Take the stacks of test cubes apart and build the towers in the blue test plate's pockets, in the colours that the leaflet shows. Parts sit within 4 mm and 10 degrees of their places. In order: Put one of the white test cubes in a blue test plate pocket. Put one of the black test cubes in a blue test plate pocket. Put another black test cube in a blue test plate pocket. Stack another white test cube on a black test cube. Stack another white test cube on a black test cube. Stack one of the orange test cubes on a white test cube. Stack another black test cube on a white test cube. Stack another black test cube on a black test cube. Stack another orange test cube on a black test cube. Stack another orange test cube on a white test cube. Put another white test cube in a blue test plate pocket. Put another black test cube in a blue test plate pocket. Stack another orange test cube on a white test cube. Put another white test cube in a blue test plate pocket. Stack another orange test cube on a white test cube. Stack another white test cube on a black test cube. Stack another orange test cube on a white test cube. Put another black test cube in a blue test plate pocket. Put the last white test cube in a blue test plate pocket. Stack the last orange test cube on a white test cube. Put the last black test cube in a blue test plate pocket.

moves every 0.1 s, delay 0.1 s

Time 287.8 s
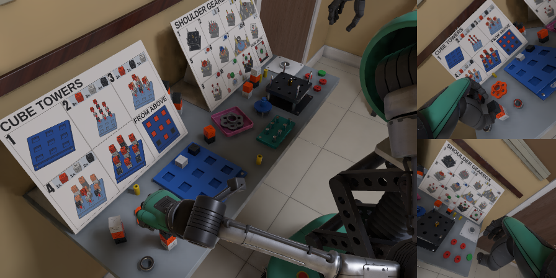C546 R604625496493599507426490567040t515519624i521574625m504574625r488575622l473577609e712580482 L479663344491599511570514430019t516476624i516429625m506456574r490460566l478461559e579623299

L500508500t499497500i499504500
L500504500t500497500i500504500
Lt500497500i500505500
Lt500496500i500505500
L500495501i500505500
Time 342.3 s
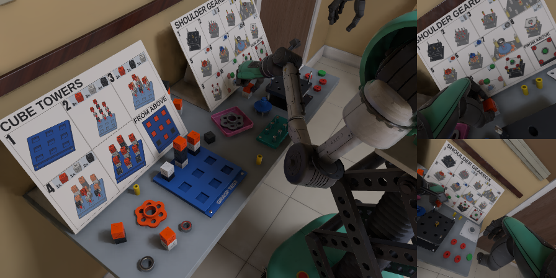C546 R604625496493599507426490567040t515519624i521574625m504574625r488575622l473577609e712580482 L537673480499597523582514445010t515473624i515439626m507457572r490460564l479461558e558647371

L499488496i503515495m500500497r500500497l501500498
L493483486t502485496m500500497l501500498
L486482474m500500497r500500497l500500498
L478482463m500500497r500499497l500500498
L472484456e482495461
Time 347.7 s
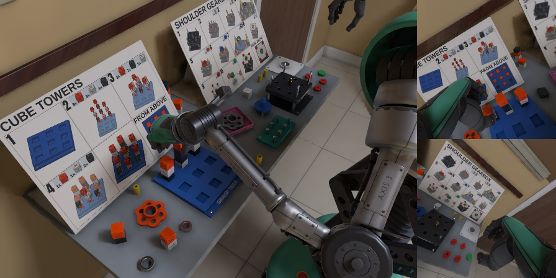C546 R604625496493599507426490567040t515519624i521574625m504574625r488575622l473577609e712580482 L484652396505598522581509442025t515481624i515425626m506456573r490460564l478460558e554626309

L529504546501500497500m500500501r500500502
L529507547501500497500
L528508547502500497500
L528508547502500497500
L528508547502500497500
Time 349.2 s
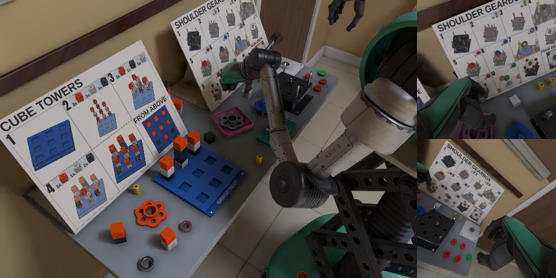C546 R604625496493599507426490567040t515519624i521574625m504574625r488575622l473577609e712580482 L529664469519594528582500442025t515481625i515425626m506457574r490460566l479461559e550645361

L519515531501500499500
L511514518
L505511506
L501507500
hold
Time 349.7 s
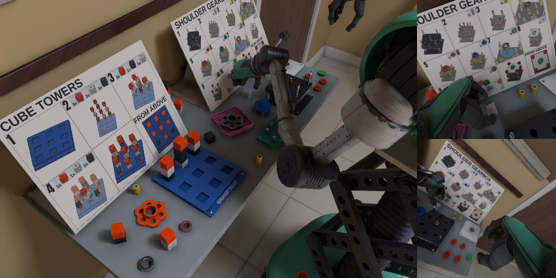C546 R604625496493599507426490567040t515519624i521574625m504574625r488575622l473577609e712580482 L537670480520594529582500443025t515481625i515425626m506457574r490460566l479461559e554646368

hold
hold
L499509500500499500500t500494500i500507500
L499518500
L500519500500499500500t500494500i500507500
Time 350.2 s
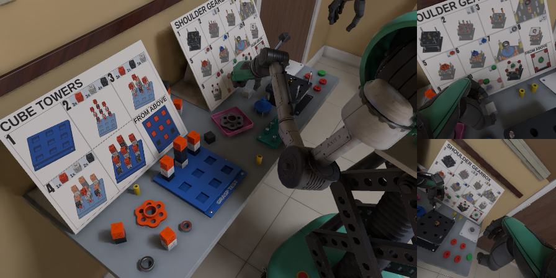C546 R604625496493599507426490567040t515519624i521574625m504574625r488575622l473577609e712580482 L536673480520593529582500443021t515478625i515428626m506457574r490460566l479461559e555647368

L500513500t500494500i500507500
L500508500t500495500i500507500
L501504500t500495500i500507500
Lt500499499i500504499
L501500500t501493498i501508498m500500499r500500499l500500499
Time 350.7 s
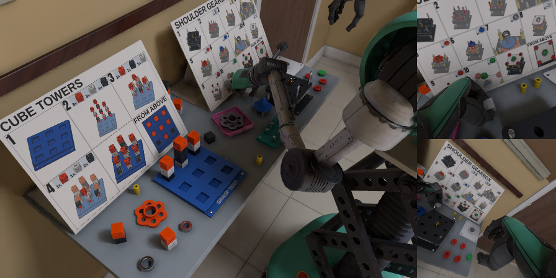C546 R604625496493599507426490567040t515519624i521574625m504574625r488575622l473577609e712580482 L536678480520593530583500444011t515472625i515435626m506457574r490460566l479461559e556647367

L501494499t501488496i502513496m500500497r500500497l500500498
L502485497500498499500t501483495i502515495l501500497
L505471490501493500500t501484496m500500497r500500497
L508462482502488500500i502515495m500500497r500500497l501499497e506503493
L504463472503484501500m500500497
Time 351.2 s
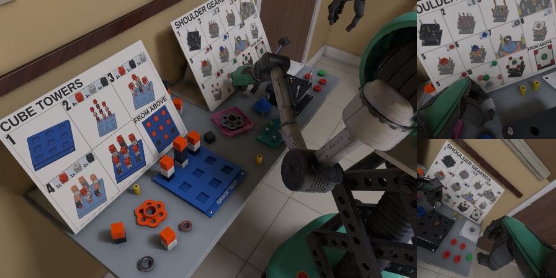C546 R604625496493599507426490567040t515519624i521574625m504574625r488575622l473577609e712580482 L537672478519593531585500447010t515471624i515437626m506456571r490460563l479461557e557647367

L497471465503481501500m500500497r500500497l500500498
L491483462502480501500m500500497r500500497l500500498
L488492463502480501500
L486500465502480502500m500500497r500499498l500499498
L485503467502479502500
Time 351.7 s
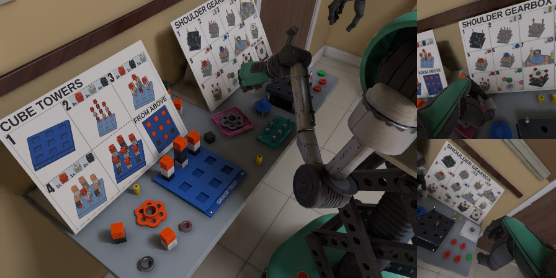C546 R604625496493599507426490567040t515519624i521574625m504574625r488575622l473577609e712580482 L534660460505591540598503481010t515472624i515437626m506456566r490460558l479460553e564650355

L485504468502479502500m500500497r500499498e511501483
L486504469502479502500
L486505470501480503500m500499498r499499499l500499499
L486505470501480503500
L486505470501480503500
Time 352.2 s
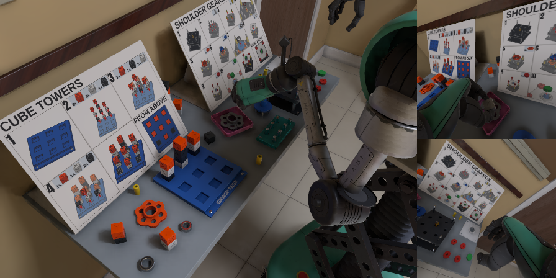C546 R604625496493599507426490567040t515519624i521574625m504574625r488575622l473577609e712580482 L527662445488590542599507514010t515472624i515437626m506456563r490459557l479459552e569650349

L486505470501479503500r500498499l500499499
L486505471501479503500e508500495
L485505470501480503500
L484505468500480503500
L484505466500480503500
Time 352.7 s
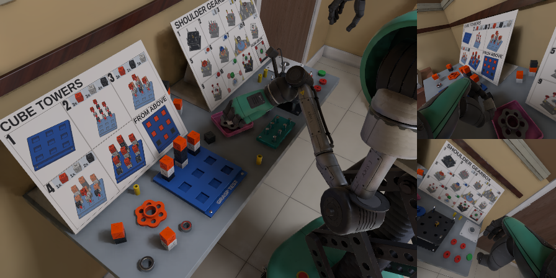C546 R604625496493599507426490567040t515519624i521574625m504574625r488575622l473577609e712579482 L518664430470588536587510548010t515472624i515437626m506455562r490457556l478458551e574650345

L482506464500479503500
L481508462500480503500
L481512462499482503500e503499491
L482514465499485502500
L487514477499490502500
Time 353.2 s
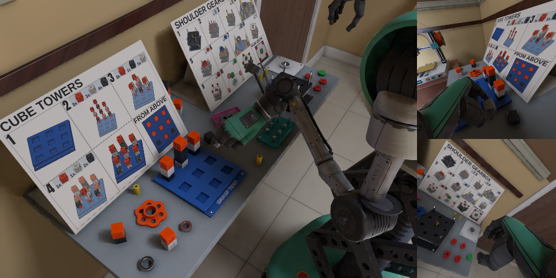C546 R604625496493599507426490567040t515519624i521574625m504574625r488575622l473577609e712580482 L508669408454586521563515577010t515472624i515437626m506455562r490457556l478458551e578650340

L494512490
L499508497
hold
hold
L500500501
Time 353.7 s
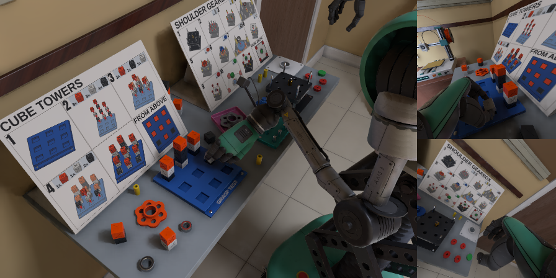C546 R604625496493599507426490567040t515519624i521574625m504574625r488575622l473577609e712580482 L505674404451586518558516580010t515472624i515437626m506455562r490457556l478458551e579650339

hold
L500500500
hold
L499501500500499500500
L499502501500498500500
L499503501
L500503500
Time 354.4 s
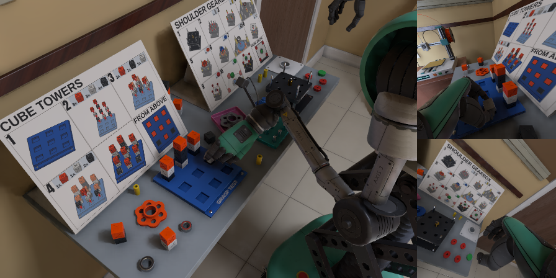C546 R604625496493599507426490567040t515519624i521574625m504574625r488575622l473577609e712580482 L505675404451586517556516581010t515472624i515437626m506455562r490457556l478458551e579650341

L502502500
L504502500500500499500
L502502500501500494500
L498502500502500488500
L495503499502500485500
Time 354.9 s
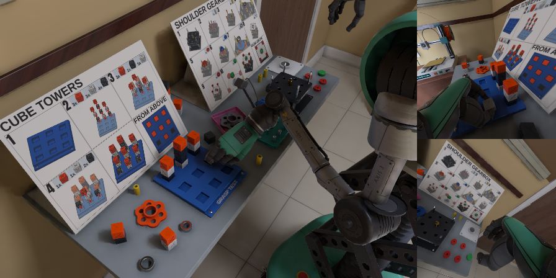C546 R604625496493599507426490567040t515519624i521574625m504574625r488575622l473577609e712580482 L505676404456588518557512581010t515471624i515436626m506455562r490457556l478458551e580650341

L494504499502500485500
L495503499502500489500
L497501500501500494500e494500503
hold
hold
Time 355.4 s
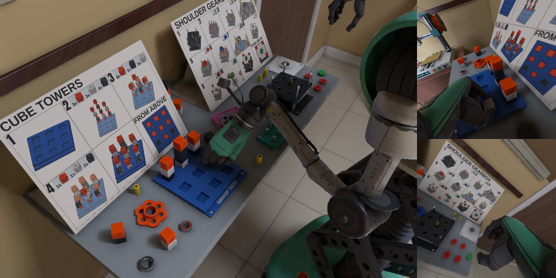C546 R604625496493599507426490567040t515519624i521574625m504574625r488575622l473577609e712580482 L504677404473594521558499581010t515471624i515436626m506455562r490457556l478458551e578651345

hold
Lt501492498i501508498
Lt501500500i500501500
Lt500501500i500499500
Lt500502500i500498500
L500499500t500502500i500498500
L500497500t500503500i500497500
L500492500t500508500i500492500m500501504r500502504l500502503
L499485500500501500500i500492500
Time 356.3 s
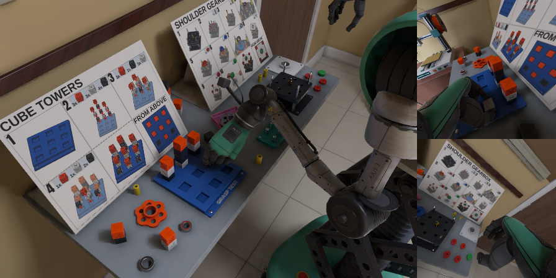C546 R604625496493599507426490567040t515519624i521574625m504574625r488575622l473577609e712580482 L504676404473594521558499581017t515476625i515431626m506455563r490457556l478458551e577651345

L499473502500505500500m500500506r500502507l501502506
L497463506499511500500m500500506r500500504l501500504
L495462512498515500500i500500499m500500506r500500504l501500502
L493467518498518499500m500501505r500500502l500500502e475497505
L491475523499519499500r500500502e475497506
